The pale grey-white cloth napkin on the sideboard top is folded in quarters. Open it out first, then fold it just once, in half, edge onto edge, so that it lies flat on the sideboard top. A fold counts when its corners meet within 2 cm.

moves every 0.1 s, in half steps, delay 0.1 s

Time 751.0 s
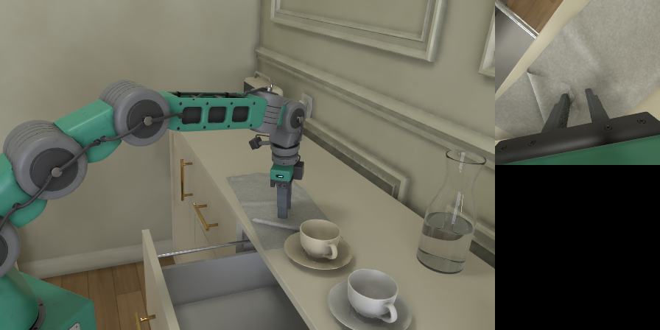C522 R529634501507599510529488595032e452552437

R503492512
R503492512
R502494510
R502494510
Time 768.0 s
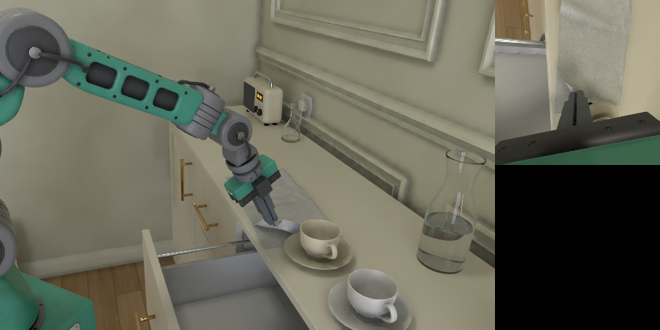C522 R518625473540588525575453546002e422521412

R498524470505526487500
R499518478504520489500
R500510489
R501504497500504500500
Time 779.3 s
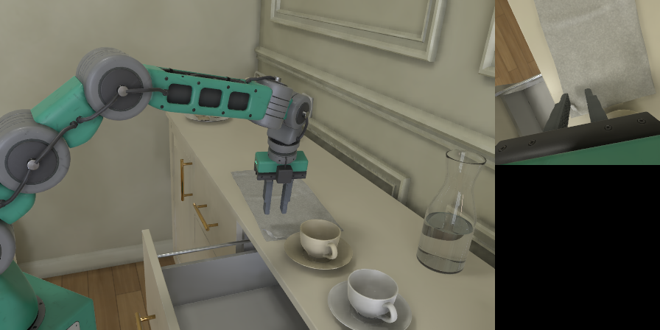C522 R521625483497599516598500519030e448536423

R497524479498466501500
R498524481497466499500
R499524483499466498500
R498524486497470499500
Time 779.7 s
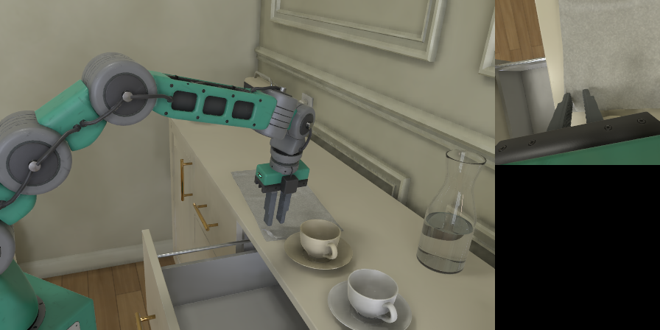C522 R520630479493599513590501543022e450538423

R500516491497480499500
hold
hold
hold
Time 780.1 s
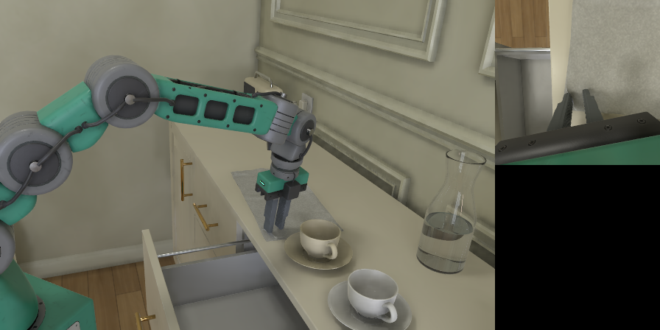C522 R520633478492599511585501553022e451539423

R499506503
R499512503
R499514503
R500512500
R500508500
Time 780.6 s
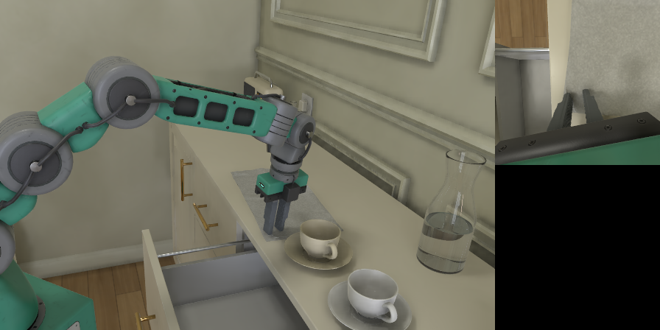C522 R520635478492599511585501553022e451540424

R500506500
hold
R499504498500500500505
hold
R497504497500500500510
R494504496
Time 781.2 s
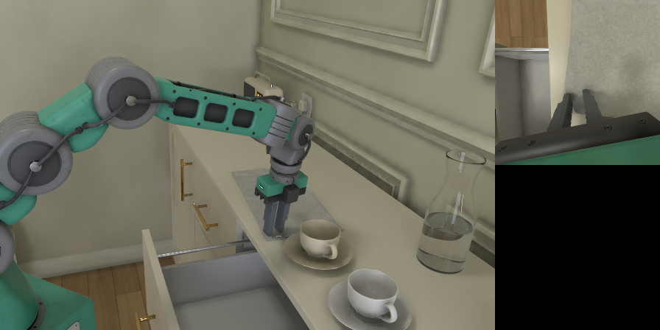C522 R520635478492599512585500553022e451540424

R494504496500500500514
R494504496
R494504496
hold
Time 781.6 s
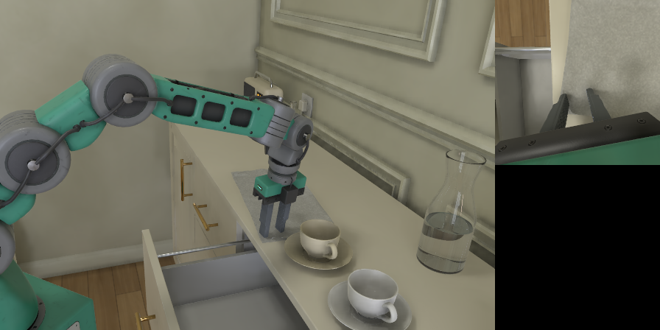C522 R519635478492599512585500553035e450539423

hold
hold
R500494500500502500524
R501484502502502499540
R502472510
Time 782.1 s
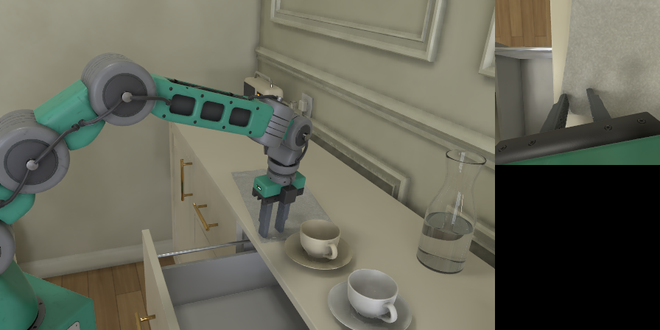C522 R518635477492599511585501553036e449538423

R505468517
R509472525
R510478526
R505488517
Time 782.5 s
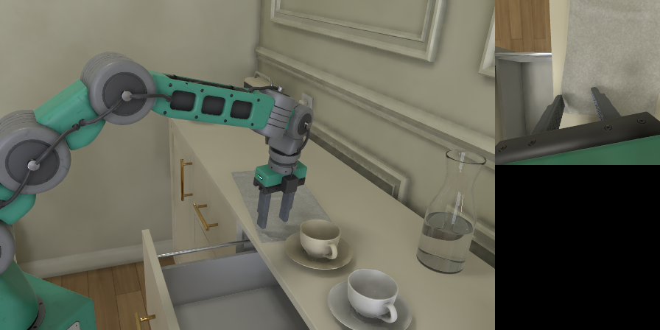C522 R519630480493599512585499553053e450538424

hold
hold
hold
R501490502503514503490
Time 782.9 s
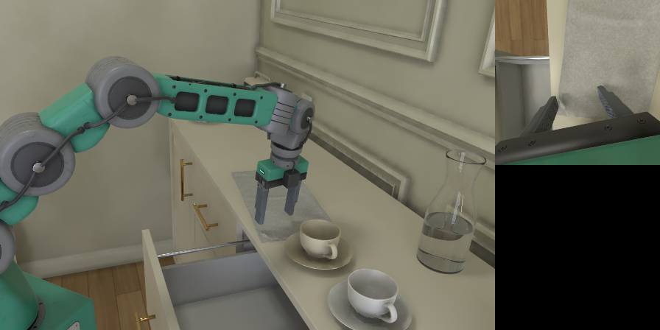C522 R520628482493599512585500553075e451539425

R502482504509528505500
R504478505511536506500
R506480504513538505500
R507480506514538502500
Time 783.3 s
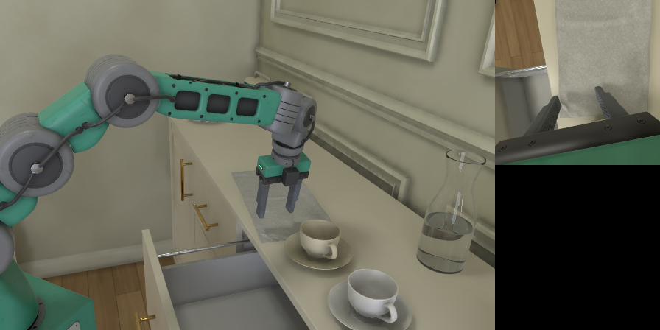C522 R521625483493598518592500538067e451538423

R506484504514538502489
R506488504514536502500
R507492506514536502500
R507492506514536502500
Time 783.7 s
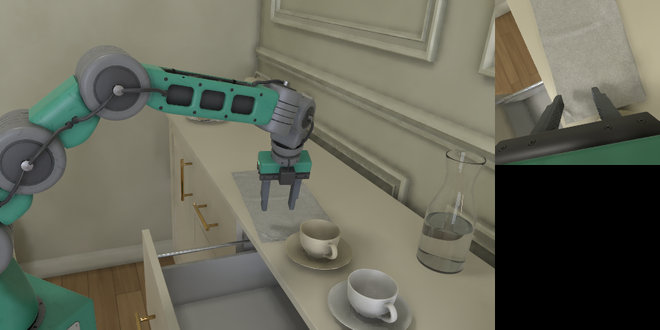C522 R522622484498595530600499509054e449535419

R507494506516536502500
R509496505517534499500
R509496505518534496500
R507496506517534495500
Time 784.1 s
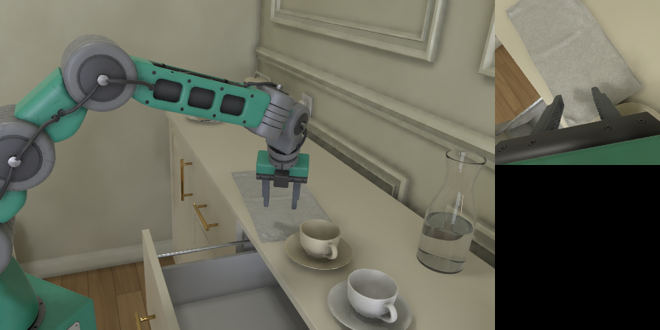C522 R524620485507591540599500484054e445530416

R509498505519534494500
R510496507521532493500
R509496505523530492496
R511496504524530489500
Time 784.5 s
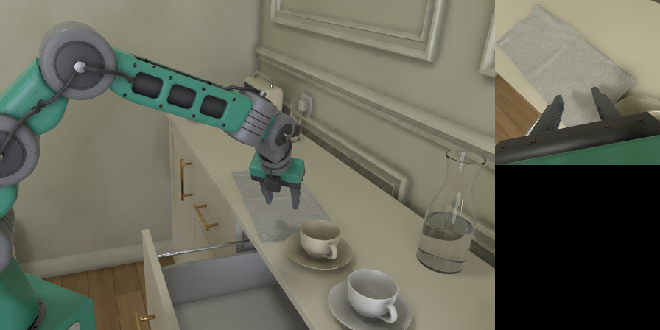C522 R526620486519586548593499464054e439526413

R511498504526528489500
R509500505525526487500
R508502503526526484500
R507506501527524481500
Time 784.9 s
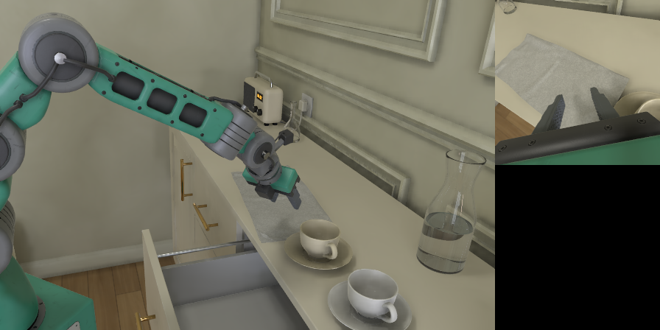C522 R528620487539572557583500444050e433523411

R510510502526522480500
R510514502526520480500
R508516503527518477500
R509516500527516473500
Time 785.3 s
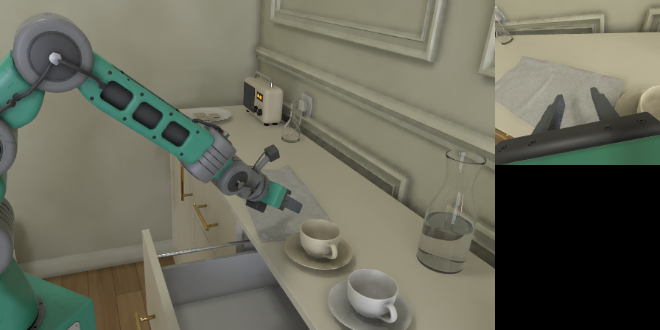C522 R530622488556555562573501432050e431523411

R506516499524514474500
R504510500514508483500
hold
Re513498505
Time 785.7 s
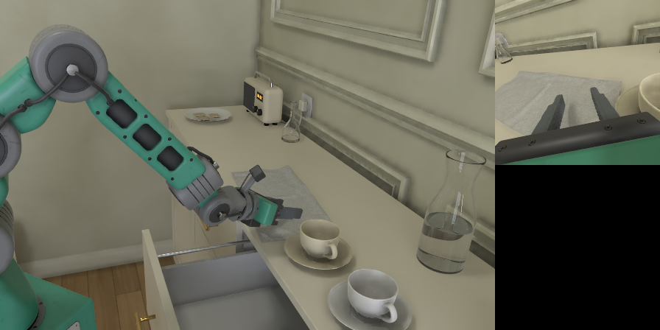C522 R531625488568538563568500427050e435527414

R500500500
hold
hold
R497492499491494510509
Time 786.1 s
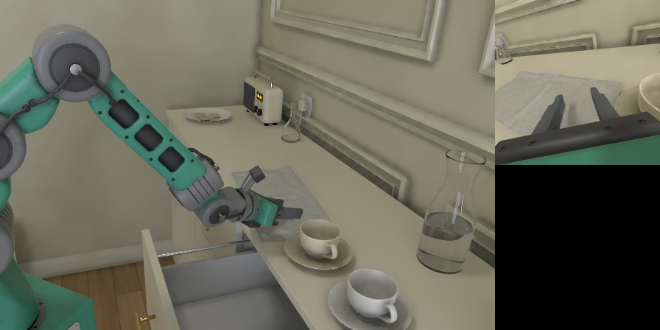C522 R531625488568537563568500427050e436527414

R494484501481488522500
R493478499474484525500
R490484498471482524500
R492486497473478523500
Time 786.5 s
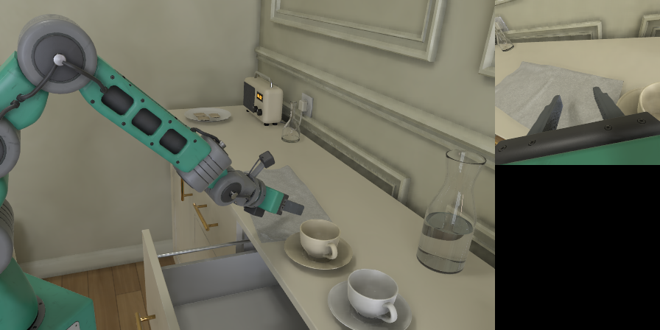C522 R530622488559551563573500431059e432523412

R492488497472476521516
R492494497473474519500
R491498500474472516500
R492502497474472516500
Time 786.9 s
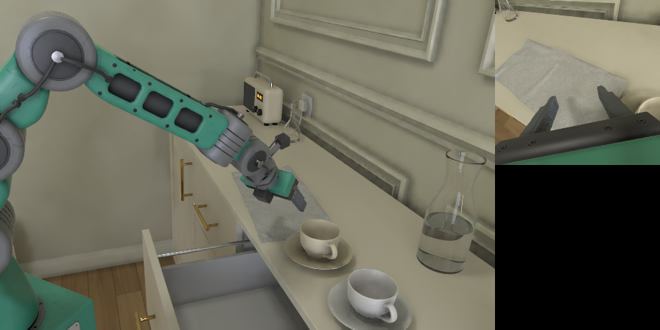C522 R528620487538572558584499446075e433522411

R492502497475470513500
R491504495475470509500
R491504495475468509500
R492504497476466506500
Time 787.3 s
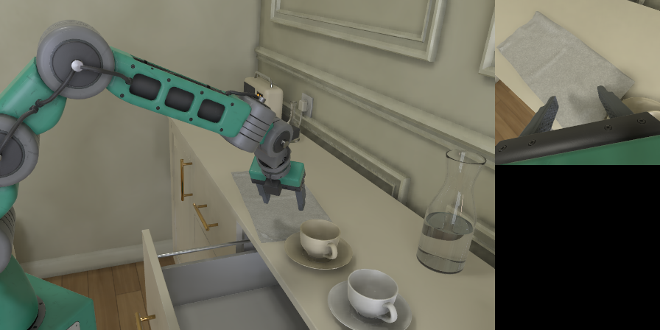C522 R526620486520584551594499465075e438525412

R494506496478466505500
R493504494480466504500
R492504492480466504500
R493504494482464504500
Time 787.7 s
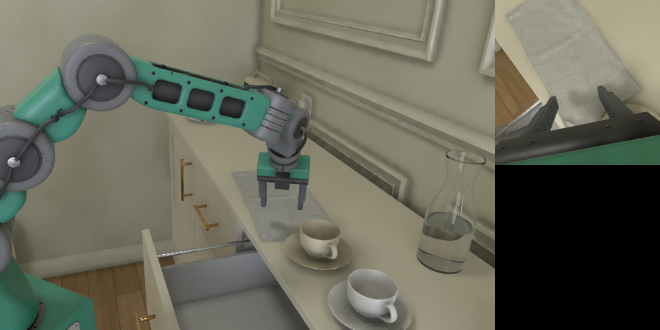C522 R525621485506591540599499489075e445530415

R493504494483464501504
R495506494484464498500
R494508492486462498500
R494512492488462497500
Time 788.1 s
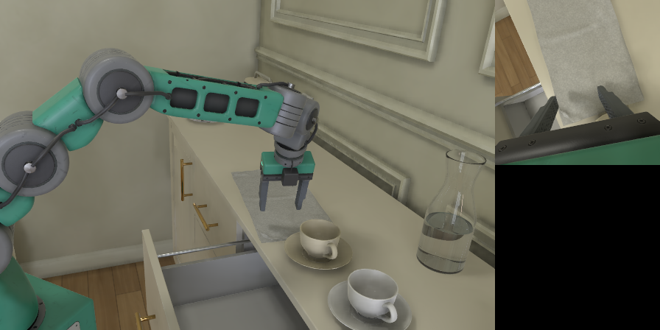C522 R524622484497595530599499515075e450536419

R496514491488462497500
R496516491489462494500
R498520490489462494500
R496524491489462496500
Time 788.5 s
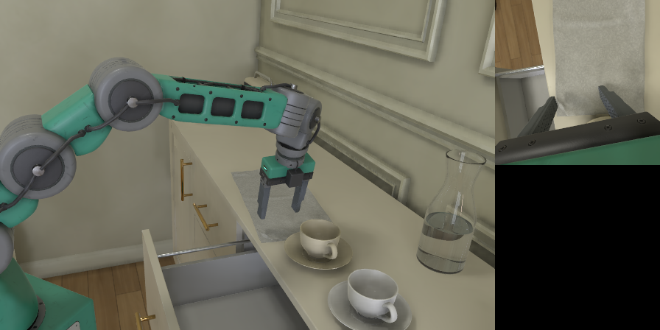C522 R523625482492598520591499541079e453539421

R496528491489466496500
R499532492492474497500
R499530494494482496500
R501522497497490497500
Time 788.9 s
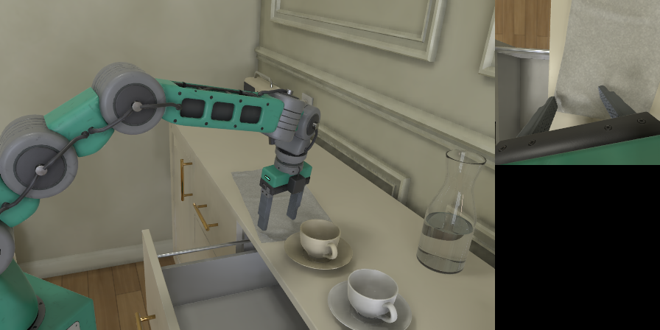C522 R522631480491599512580500560079e453542424

R499508498499496498500
hold
hold
hold
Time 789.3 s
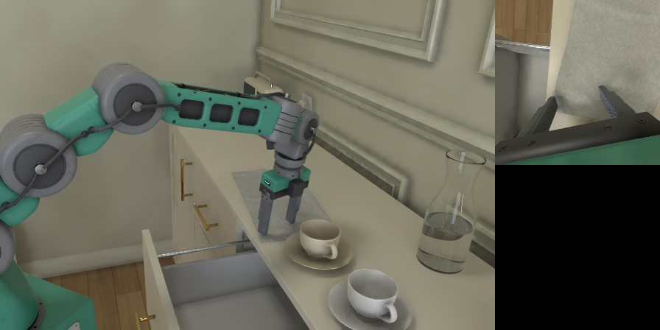C522 R522633480492599511578500563079e453542425

R501506502
R502510504499500503500
R502512504
R503510501
R500506500
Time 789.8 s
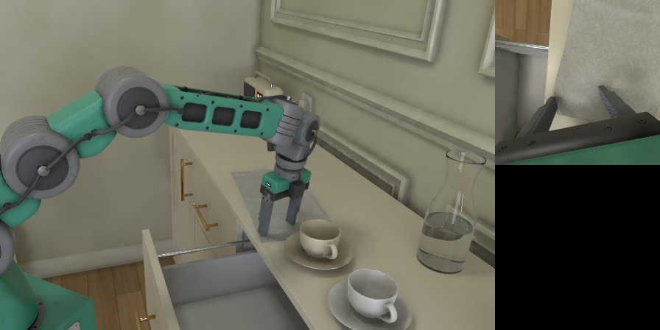C522 R522635480490599510578501563079e454544426

R500506500
R500506500
hold
R500508500
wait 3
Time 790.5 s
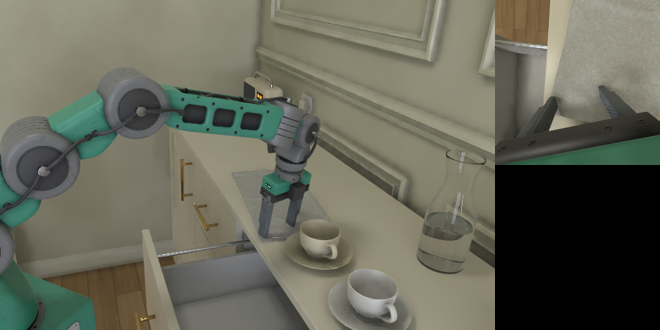C522 R522635480491599510578501563079e454544426

R500508500500500500505
R497508499
R497508497500500500508
R496508495
R494508496501500502505
R494508496
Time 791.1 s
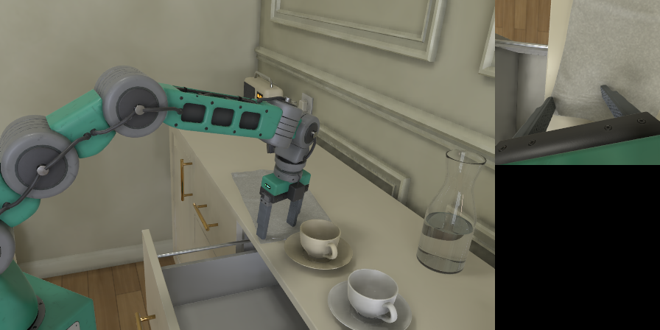C522 R522635480491599510578501563091e453543426

hold
R495508498498500501500
hold
hold
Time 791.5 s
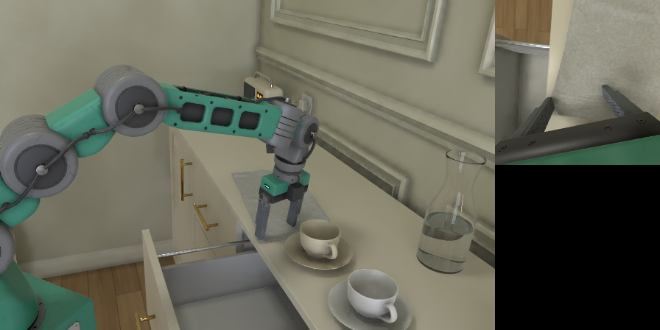C522 R521635480491599510578501563092e453543425

hold
hold
R500508500
R503508503
R509508505
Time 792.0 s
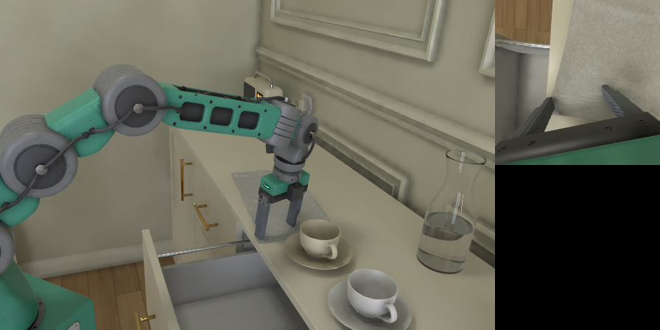C522 R521635480491599510578501563092e453543425

R511508506
R511508506
R510508507
R507508506
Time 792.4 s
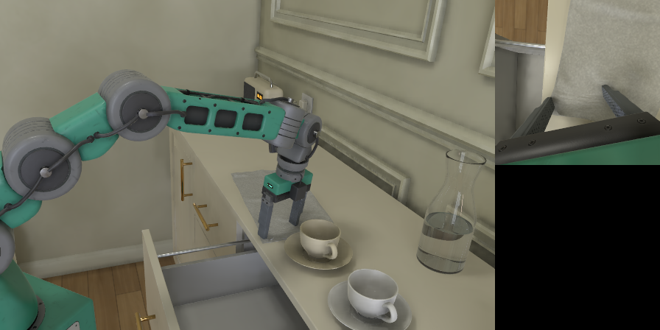C522 R523635481491599510578501563092e455545426

R506508504
hold
R500506500
R498500501
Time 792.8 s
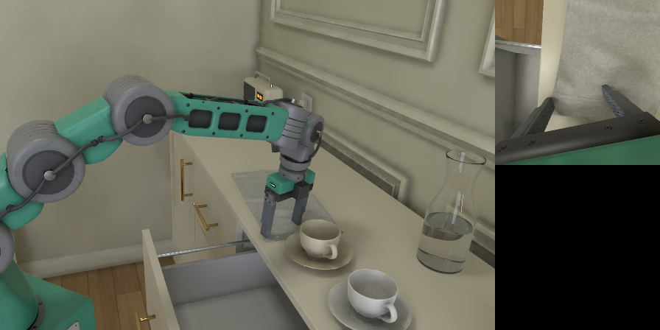C522 R525635482491599510578501563092e456547427

R498492501
R500482504
R501474508500500500490
R502474514500500500492
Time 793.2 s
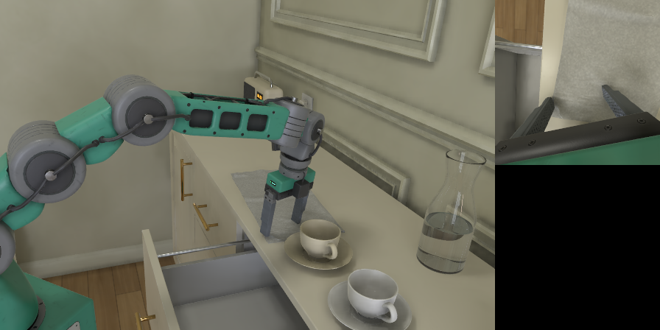C522 R525634482490599510578502563092e456547427

R502480519
R500488515
hold
hold
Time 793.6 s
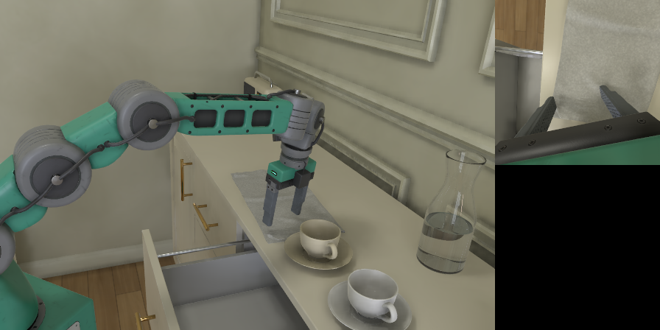C522 R525630485490599509578502563084e458550428

hold
hold
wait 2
R498504490505500502496
R496506482511500504500
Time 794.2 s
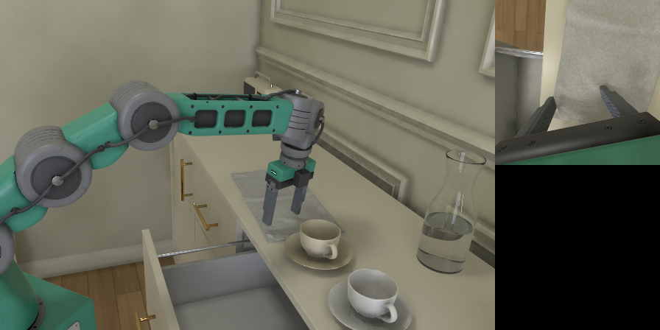C522 R525629485490599510578502563084e458550428

R497510477511500506500
R496514482509500505500
R497518488506500504500
R499514494503500503500
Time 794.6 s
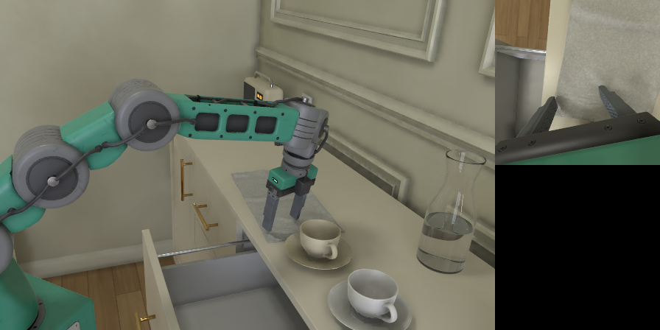C522 R524632481487598516578500563080e459548424

R498510496
hold
hold
hold
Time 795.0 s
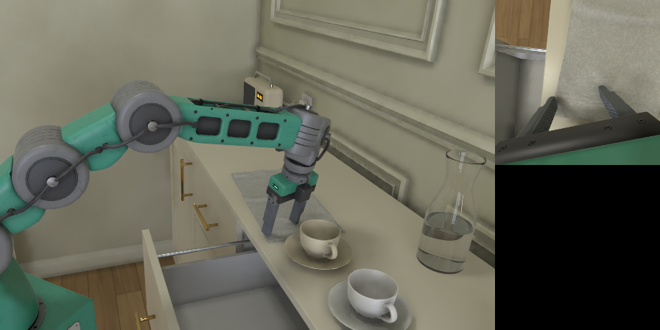C522 R524634481486597518578500563080e459548423

hold
R500506500
R500510500499500503500
R500512500
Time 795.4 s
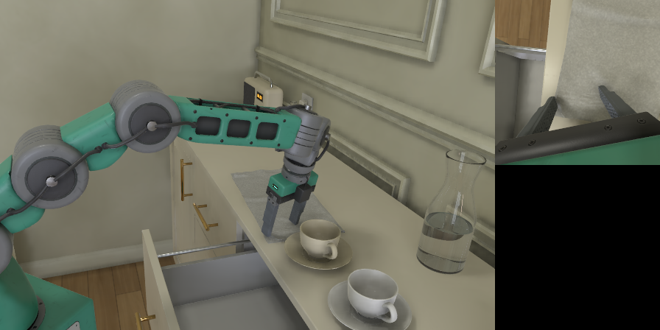C522 R524634481486597518578500563080e459549423

R503508501
R500506500
R498508501
hold
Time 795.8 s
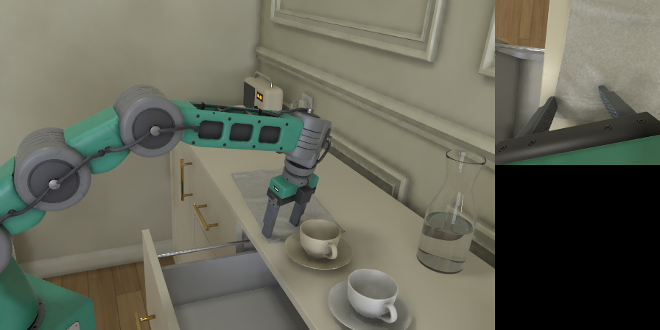C522 R524635481485597517578501563080e460550423

hold
hold
R497508499499500503505
hold
R495508498498500501509
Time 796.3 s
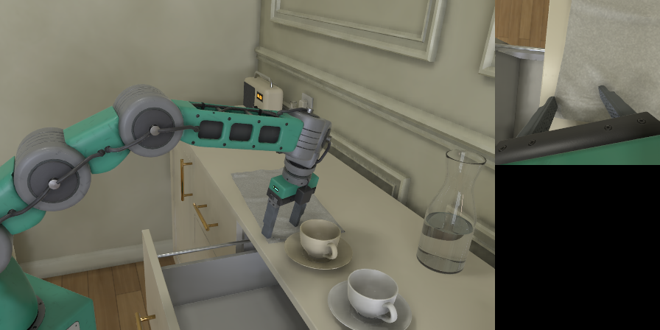C522 R524635481485597517578501563080e460550423

R494508496
R493508494
hold
hold
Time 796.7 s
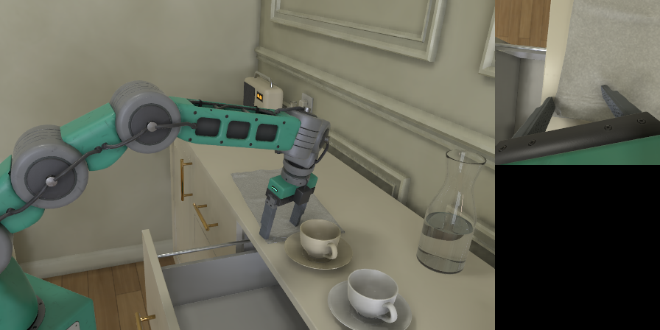C522 R524635480486598517578500563089e459549423

hold
R497508499
hold
hold
R495508498501500502504
R494508496
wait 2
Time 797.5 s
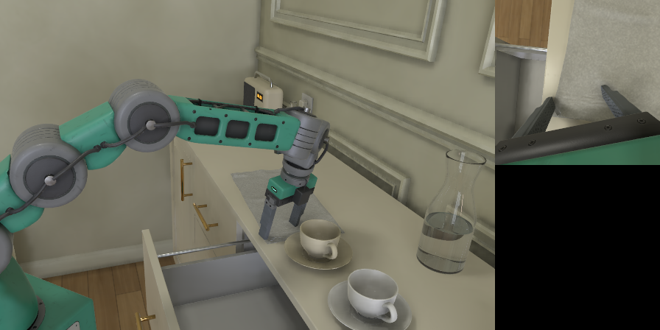C522 R523635480486597518578500563089e459548423

hold
hold
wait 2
R497502499
R497496499
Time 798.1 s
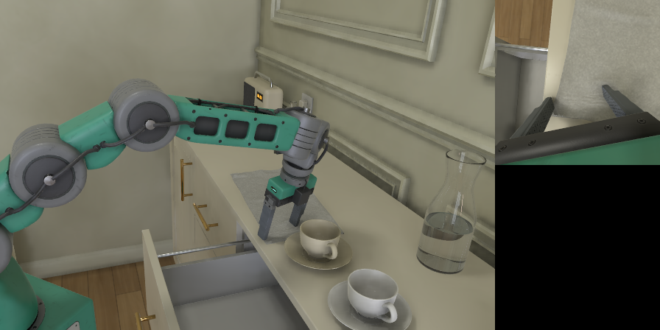C522 R523635480485597517578500563092e459548422

R499486503
R499476507
R495472513
R489474516
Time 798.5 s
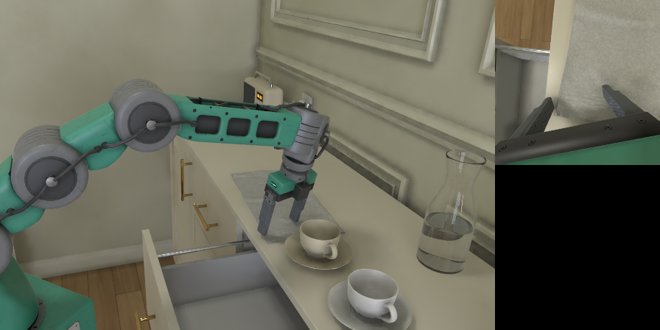C522 R523632481485597517578501563093e459548422

R491482510
hold
R498500501
hold
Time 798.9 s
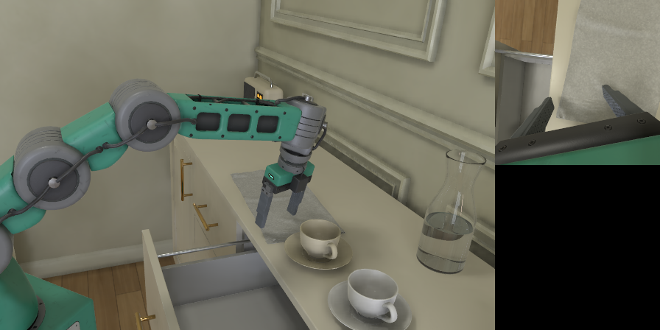C522 R521629482485597517578501563093e459548423

hold
R490462502500508500507
R480422504500520500517
R465398505502528499500
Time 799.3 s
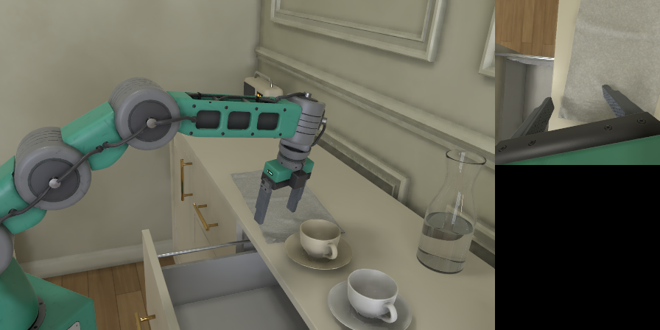C522 R521624483486597518580501560093e459547423

R451404504503532501500
R438408504503536501500
R432416500501538502500
R432424500501536502500
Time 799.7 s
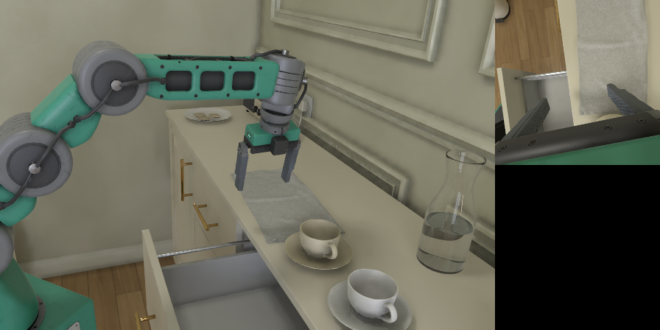C522 R510604484491597522592500539110e448533419

R436434498502532504500
R437442495503528503500
R440448494503524501500
R460468494501516502500
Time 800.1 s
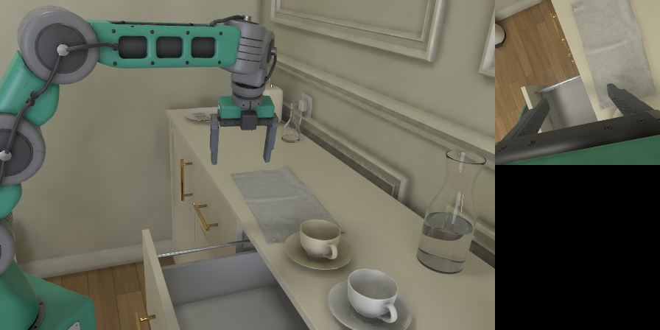C522 R497591484496597526599500517110e432520414

R484490498
hold
hold
hold
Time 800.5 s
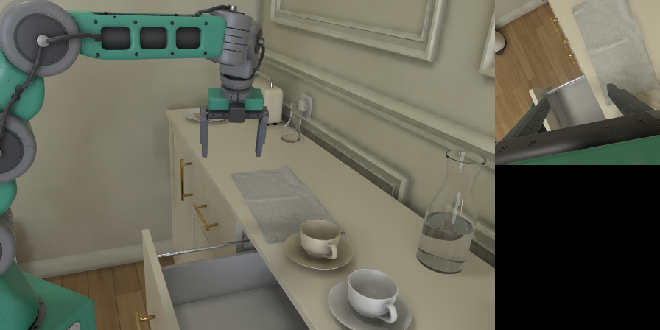C522 R494588483496597526599501512110e426518412

hold
hold
hold
hold
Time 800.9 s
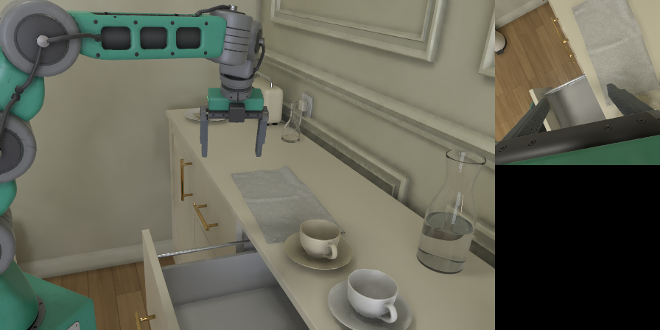C522 R494588483496597526599501512110e427518412

hold
hold
hold
hold
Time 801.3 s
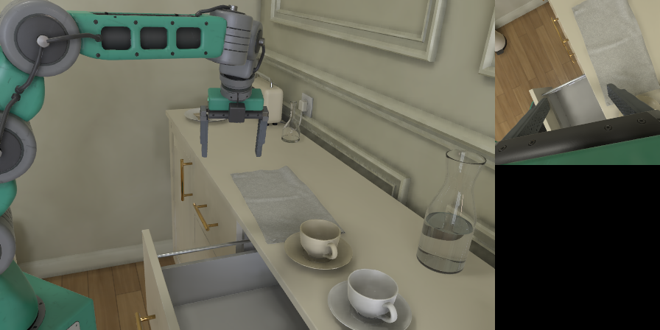C522 R494588483496597526599501512110e427518412

hold
hold
hold
hold
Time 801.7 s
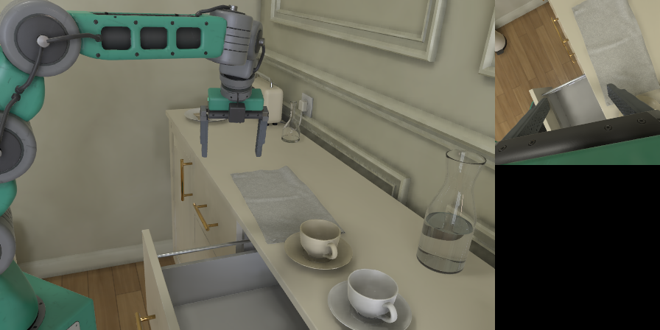C522 R494588483496597526599501512110e427518412

done
